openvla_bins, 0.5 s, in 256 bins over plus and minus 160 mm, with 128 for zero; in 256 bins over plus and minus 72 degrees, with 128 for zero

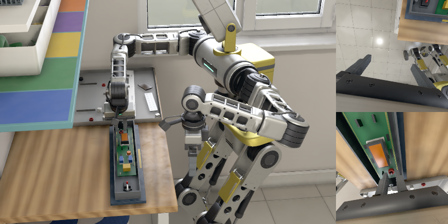R -183 60 1926, -3 66 75, -99 6 -10, 20. L 73 143 1489, 1 86 51, 4 -51 86, 110. Base. Camera 1075, -1 -86 -51

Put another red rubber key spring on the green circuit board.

112 81 146 115 130 128 47 128 128 128 128 128 128 255 128 128 128
